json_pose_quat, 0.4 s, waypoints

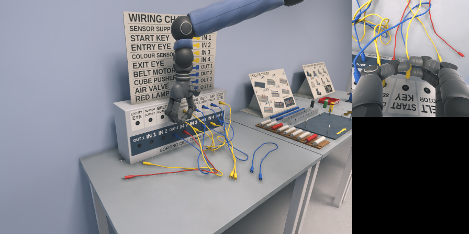R 775 -325 163, 3 -1 -100, 18 98 0, 0, tips 0 -11 158, 15 6 158, -15 11 160. Base. Camera 294 329 493, 58 -74 -36, -79 -61 -1
{"arm": {"position": [0.775, -0.325, 0.163], "rotation": [0.016, 0.091, 0.996, -0.001], "gripper": 0.000, "thumb": [0.000, -0.011, 0.158], "index": [0.015, 0.006, 0.158], "middle": [-0.015, 0.011, 0.160]}, "base": [0.000, 0.000, 0.000]}

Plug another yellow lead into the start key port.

{"arm": {"position": [0.773, -0.325, 0.165], "rotation": [0.012, 0.091, 0.996, -0.004], "thumb": [0.000, -0.002, 0.152], "index": [0.015, 0.002, 0.156], "middle": [-0.015, 0.001, 0.155]}}
